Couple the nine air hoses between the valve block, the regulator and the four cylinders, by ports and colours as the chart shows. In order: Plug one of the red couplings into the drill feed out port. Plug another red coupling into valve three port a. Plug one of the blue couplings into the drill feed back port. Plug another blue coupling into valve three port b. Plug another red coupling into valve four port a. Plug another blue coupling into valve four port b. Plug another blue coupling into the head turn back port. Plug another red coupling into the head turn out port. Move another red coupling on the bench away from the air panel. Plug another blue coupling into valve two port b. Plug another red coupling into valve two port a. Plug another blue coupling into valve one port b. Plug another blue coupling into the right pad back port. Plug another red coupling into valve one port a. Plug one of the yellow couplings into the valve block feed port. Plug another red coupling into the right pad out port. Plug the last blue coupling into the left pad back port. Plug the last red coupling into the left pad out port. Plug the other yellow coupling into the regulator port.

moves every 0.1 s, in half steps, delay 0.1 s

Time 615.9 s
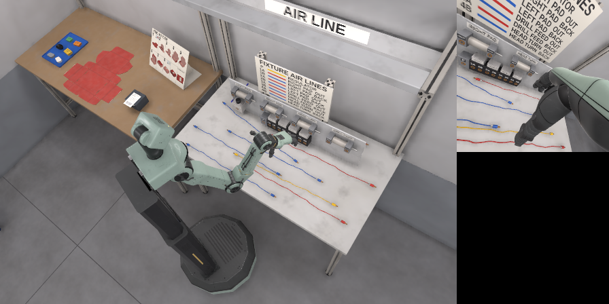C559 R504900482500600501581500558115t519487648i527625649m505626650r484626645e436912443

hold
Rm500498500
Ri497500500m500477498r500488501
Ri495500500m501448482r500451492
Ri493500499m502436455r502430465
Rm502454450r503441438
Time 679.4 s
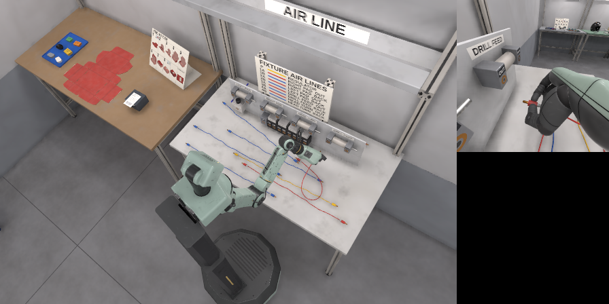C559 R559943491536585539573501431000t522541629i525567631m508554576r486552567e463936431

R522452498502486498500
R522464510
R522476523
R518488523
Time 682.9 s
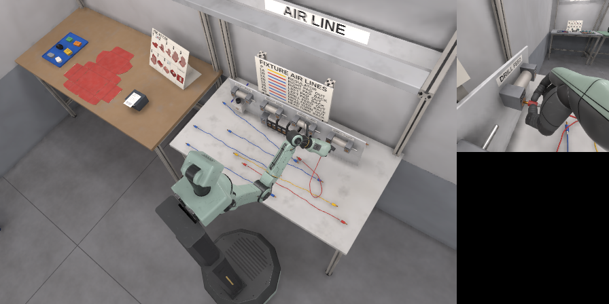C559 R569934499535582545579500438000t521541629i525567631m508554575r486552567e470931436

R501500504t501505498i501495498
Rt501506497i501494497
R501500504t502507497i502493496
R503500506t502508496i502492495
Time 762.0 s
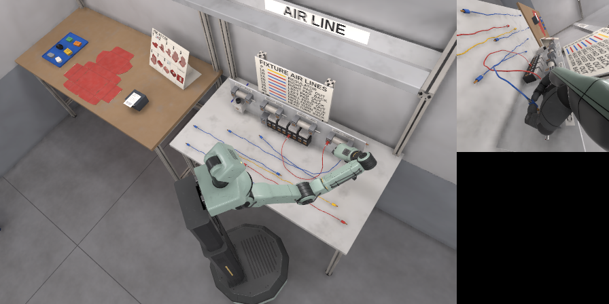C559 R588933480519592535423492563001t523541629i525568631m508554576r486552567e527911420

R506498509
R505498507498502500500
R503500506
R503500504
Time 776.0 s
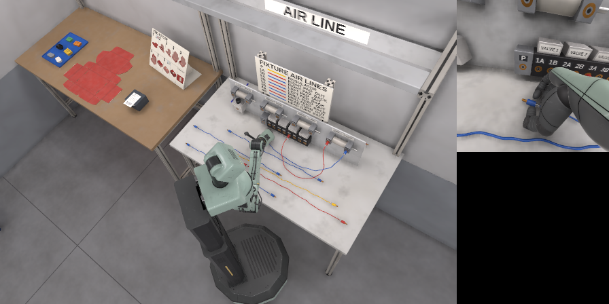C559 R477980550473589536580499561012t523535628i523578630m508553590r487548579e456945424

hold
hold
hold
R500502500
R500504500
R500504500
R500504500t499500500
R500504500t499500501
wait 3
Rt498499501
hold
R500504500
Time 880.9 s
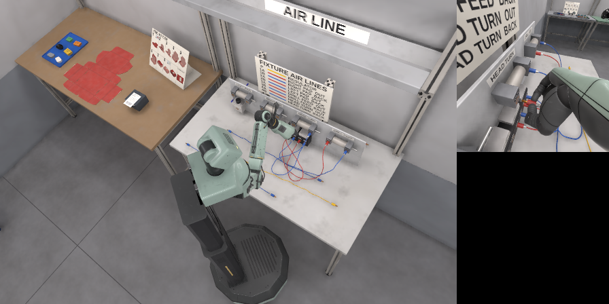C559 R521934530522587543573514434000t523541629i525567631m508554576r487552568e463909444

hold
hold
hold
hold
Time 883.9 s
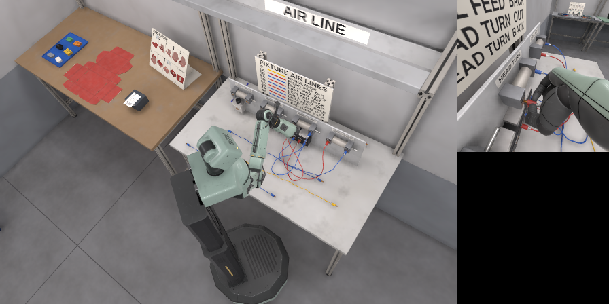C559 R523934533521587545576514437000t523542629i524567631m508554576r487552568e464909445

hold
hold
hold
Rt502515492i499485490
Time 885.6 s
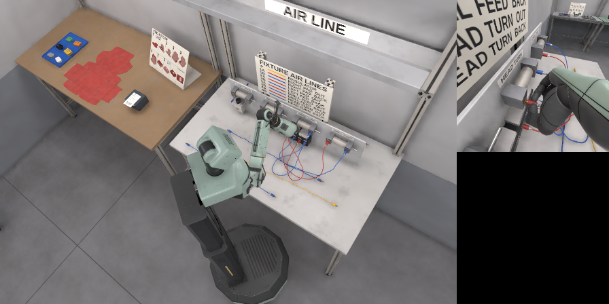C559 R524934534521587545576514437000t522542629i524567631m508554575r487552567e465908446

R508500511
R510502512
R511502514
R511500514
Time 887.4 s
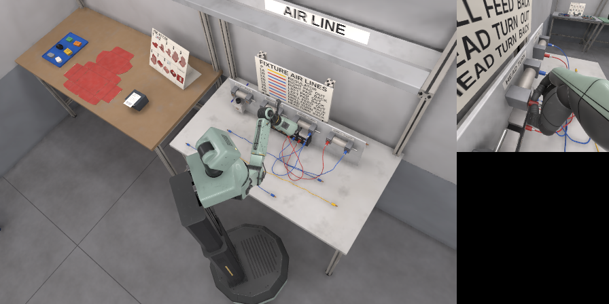C559 R525934536521587545576514437000t518543628i524568631m508554576r487552568e466906449

R505504505
R502504500
R499504496
R499504496
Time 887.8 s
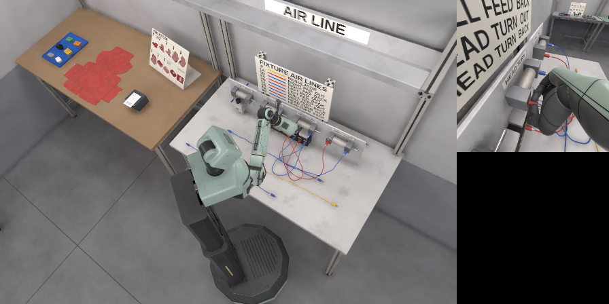C559 R525934536521587545576514437000t519543628i524567632m508554576r487552568e465907448

R499504496
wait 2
Rt503512494i503487493
R500504498t499500500i500499500
R502502500t499499500i499500500
Rt499499500i498501500
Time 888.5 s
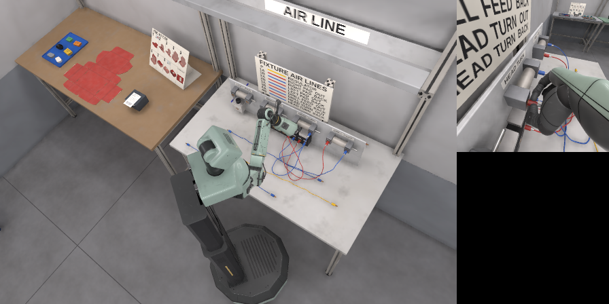C559 R525933536521587545576514437000t520542628i525568632m508554576r487552568e465907448

Ri499501500
Rt501499500i500502500
Rt501495500i500506500m500500501r500500501
Rt502491501i499512499m500499506r500498505
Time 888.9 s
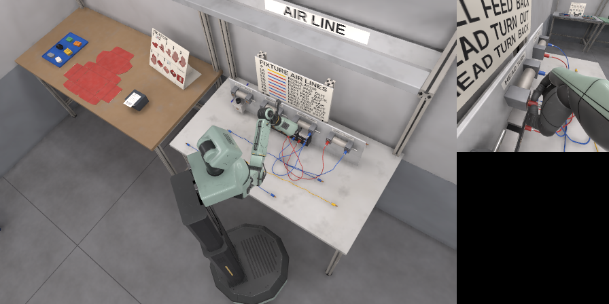C559 R525934536521587545576514437003t520540628i524570632m508554576r487552568e465907448

R500502500t502490501i499509499m500498509r500499506
Rt502497500i499504499m500498509r500499506
R498498498t501499500i500501500m500500507r500499506
R497490494t500497500i499504500r500498505
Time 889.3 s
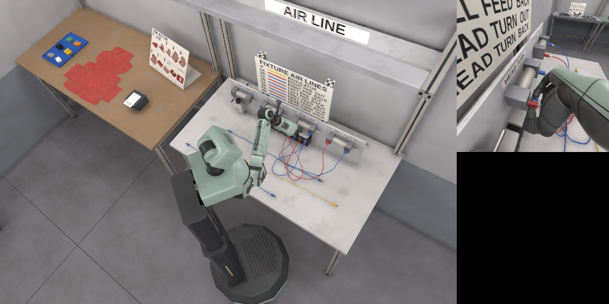C559 R525934536521587545576514437015t522532629i523579631m508551586r487550574e465907447

R496480489t500493500i499508500m500501503r500498504
R493470483498494498500t500492500i499509500
R488466478498484498500t500495500
R485468474498476498500
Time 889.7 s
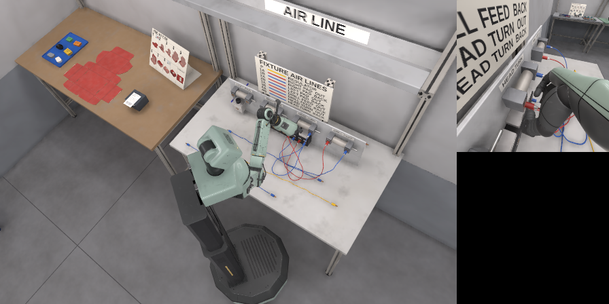C559 R523929533520587545579513440027t522524629i522588631m508552589r487548579e464909445

R487472472495472497500
R485474474495470497500
R483478474495470497500
R483478472495470497500
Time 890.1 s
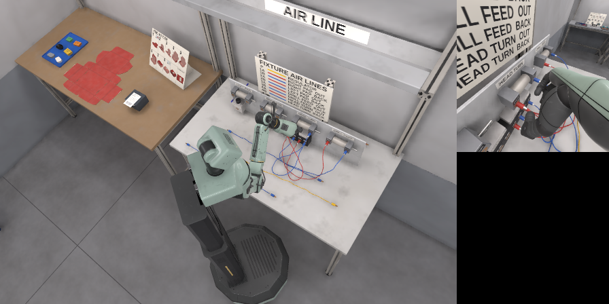C559 R520923527511588545590510458028t522523629i522589631m508553589r487548579e463913437

R483478472495468497500
R481480471495468497500
R481480471495470497500
R479480471497470496500
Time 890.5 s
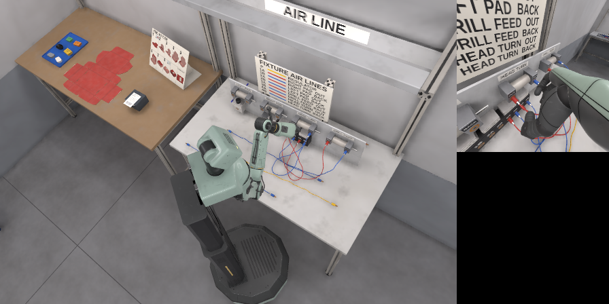C559 R515918520503590544598506481028t522523629i522589631m508553589r487548579e462916429

R479480471497470496500
R478482469495470497500
R478484469495468497500
R476484470495468497500
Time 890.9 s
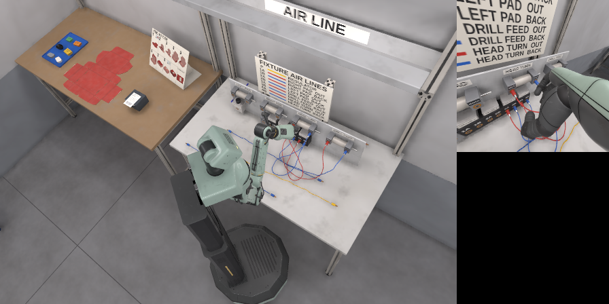C559 R510914514496591541600503504028t522523629i522589631m508553589r487548579e460918422

R476484470495470497500
R476488470495470497500
R476488470495470497500
R477490472496472499500
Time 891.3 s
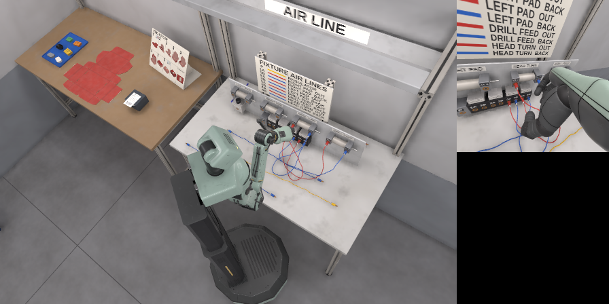C559 R504911507489593536596500528028t522523629i522589631m508553589r487548579e459919417

R479492475496476499500
R484496480498482498500
R489498486498488500500
R495498493498494500500
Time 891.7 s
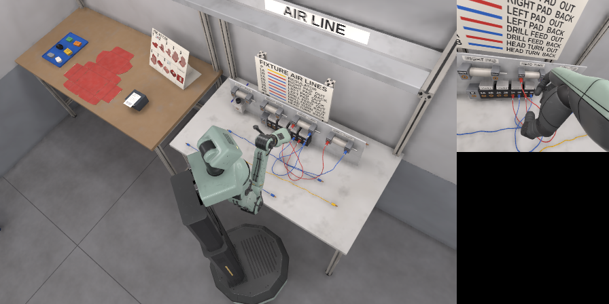C559 R500909501485594532590500544028t522523629i522589631m508553589r487548579e459920413

hold
hold
hold
B500500497
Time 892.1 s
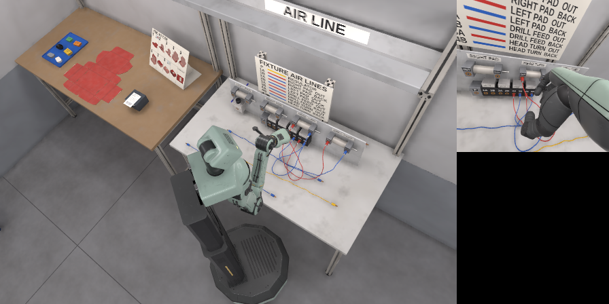C559 R499909501485594531589500545028t522523629i522589631m508553589r487548579e459920414

B500500492
B500500485
B500500479
B500500474
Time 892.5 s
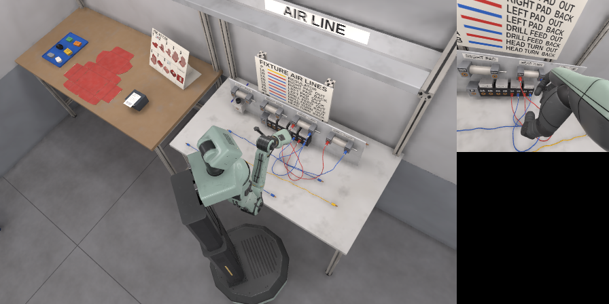C559 R503909498486594531591500542028t522523629i522589631m508553589r487548579e460920413

B500500469
R502500498 B500500464
B500500459
B500500454
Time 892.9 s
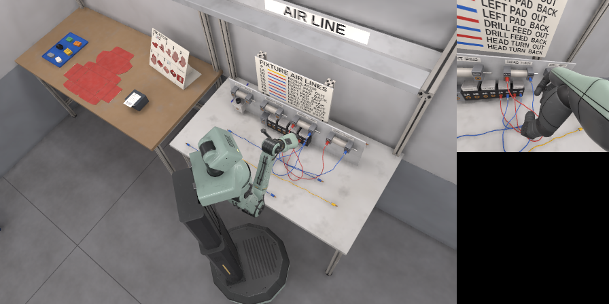C559 R513909491489594532595500533028t522523629i522589631m508553589r487548579e462920409

B500500450
B500500447
B500500443
B500500440
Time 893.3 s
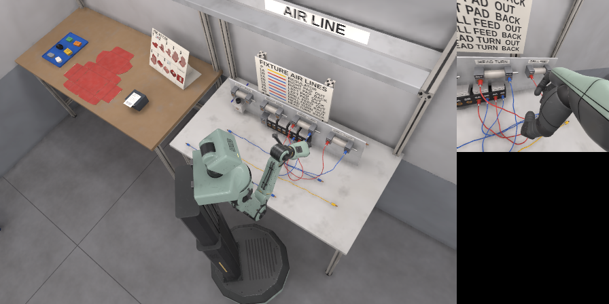C559 R528909476494594534599500517028t522523629i522589631m508553589r487548579e464920404

B500500437
B500500435
B500500433
B500500432
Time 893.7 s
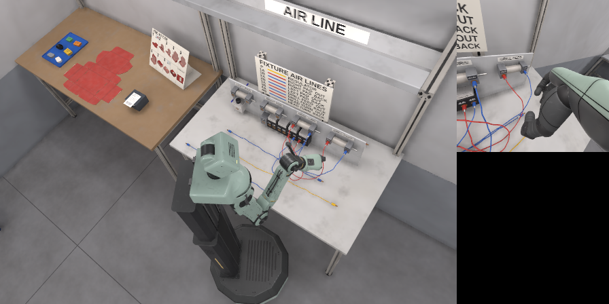C559 R543909456501594534600500497028t522523629i522589631m508553589r487548579e466920398

B500500432
B500500432
B500500432
B500500433
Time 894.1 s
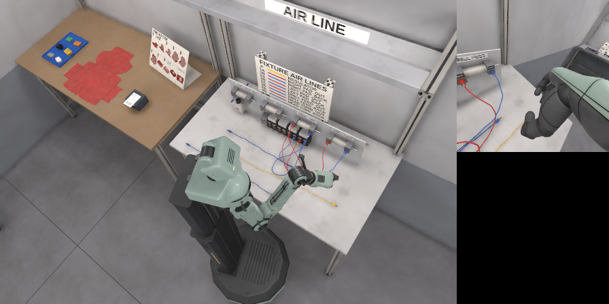C559 R554909431508594533597500476028t522523629i522589631m508553589r487548579e467920390

B500500434
B500500437
B500500439
B500500441
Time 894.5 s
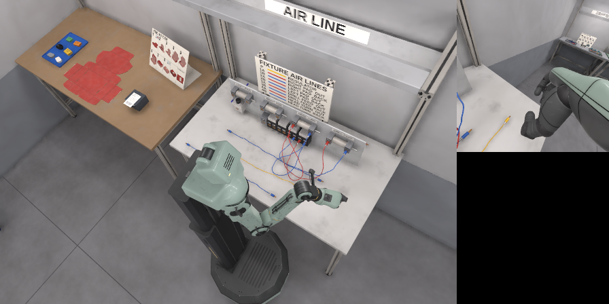C559 R560909406514594531591500457028t522523629i522589631m508553589r487548579e466920383

B500500444
B500500448
B500500453
B500500457
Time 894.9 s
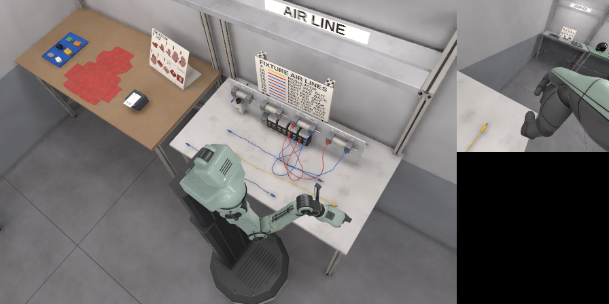C559 R560909384520594528582500443028t522523629i522589631m508553589r487548579e464920378

B500500462
B500500467
B500500472
B500500477
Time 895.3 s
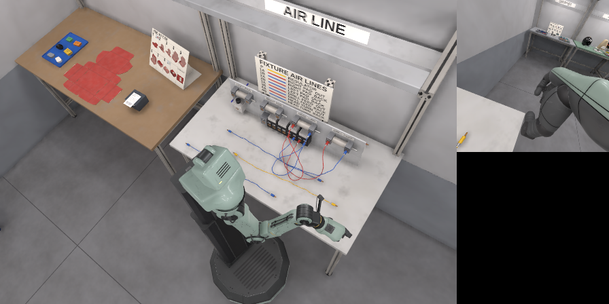C559 R559909370523594526575500434028t522523629i522589631m508553589r487548579e463920375

R500500502 B500500483
B500500489
hold
B503500499
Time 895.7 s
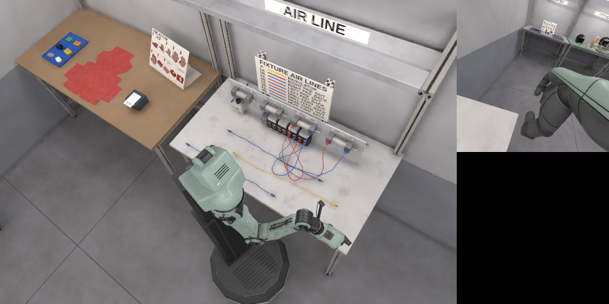C559 R558909364524594525572500430028t522523629i522589631m508553589r487548579e462920374

B509500500
B517500500
B524500501
B532500501
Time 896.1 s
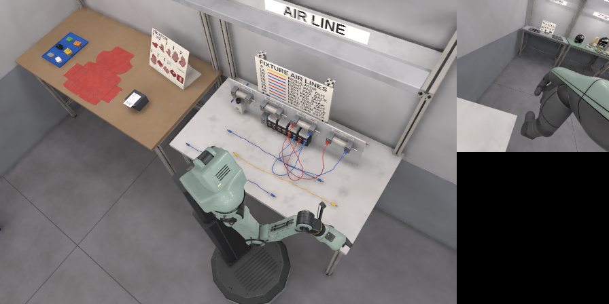C559 R561909360524594524572500430028t522523629i522589631m508553589r487548579e466920368

B539500500
B545500500
B550500500
B554500500
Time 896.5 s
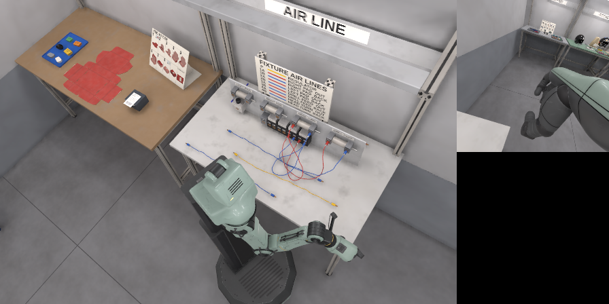C559 R572909346524594524572500430028t522523629i522589631m508553589r487548579e478920353

B557500500
B560500500
B561500500
B561500500
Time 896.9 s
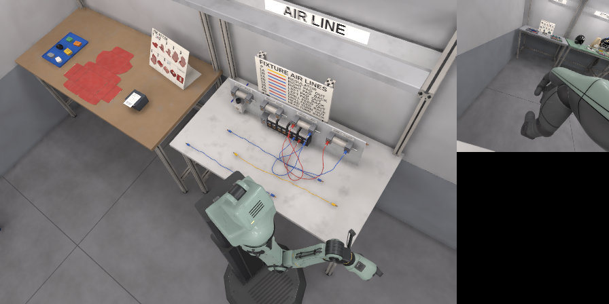C559 R588909325524594525572500430028t522523629i522589631m508553589r487548579e495920332

B561500500
B559500500
B556500500
B552500500
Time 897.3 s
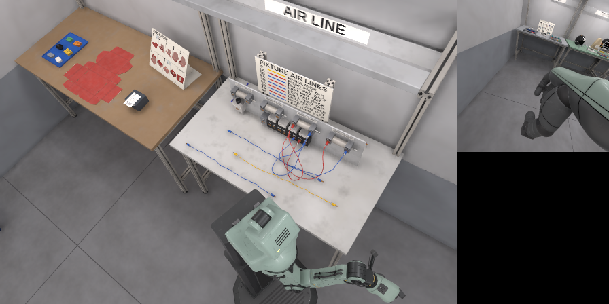C559 R605909304524594525572500430028t522523629i522589631m508553589r487548579e511920311

B547500500
B542500500
B536500500
B529500500
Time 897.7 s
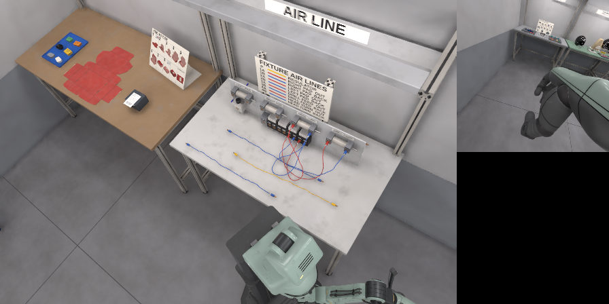C559 R617909288524594525572500430028t522523629i522589631m508553589r487548579e523920296

B521500500
B513500500
B506500500
B502500502
